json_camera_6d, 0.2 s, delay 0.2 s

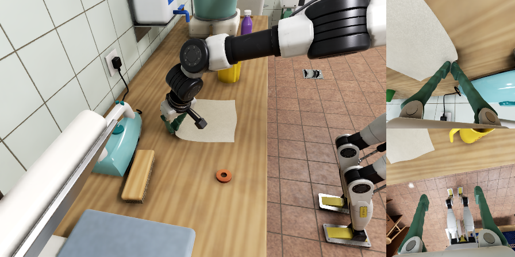R 301 -297 834, 7 75 66, 22 -66 72, 124. L -71 -5 843, -20 46 87, -80 43 -41, 2. Camera 567, -7 -75 -66
{"right": {"position": [0.301, -0.297, 0.834], "rotation": [-0.973, -0.097, 0.211, 0.222, -0.655, 0.722], "gripper": 0.124}, "left": {"position": [-0.071, -0.005, 0.843], "rotation": [0.565, 0.775, -0.283, -0.802, 0.434, -0.411], "gripper": 0.002}}

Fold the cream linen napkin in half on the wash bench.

{"right": {"position": [0.301, -0.297, 0.834], "rotation": [-0.973, -0.098, 0.211, 0.223, -0.655, 0.722], "gripper": 0.124}, "left": {"position": [-0.033, -0.055, 0.838], "rotation": [0.557, 0.781, -0.281, -0.807, 0.429, -0.407], "gripper": 0.005}}
